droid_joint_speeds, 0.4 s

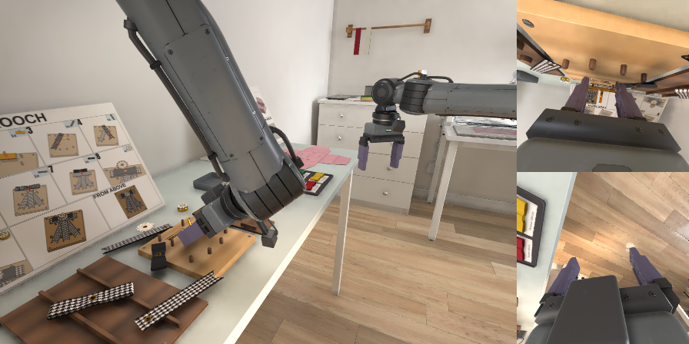R joints 15 -9 -31 77 6 -95 27, 463 12 74, 0 0 -100, 0 -100 0, 94. L joints -12 70 -68 104 56 -57 88, 246 538 42, 47 60 -65, -78 63 1, 49. Torso joints 611. Base. Camera -258 500 344, 93 -16 -34, -17 -98 -1

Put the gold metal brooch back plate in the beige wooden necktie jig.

[0.00, 0.00, 0.00, 0.00, 0.00, 0.00, 0.00, 0.00, 0.00, -0.03, 0.00, -0.04, -0.01, 0.01, 0.01, 0.52, 0.000, 0.000, 0.000, 0.000]
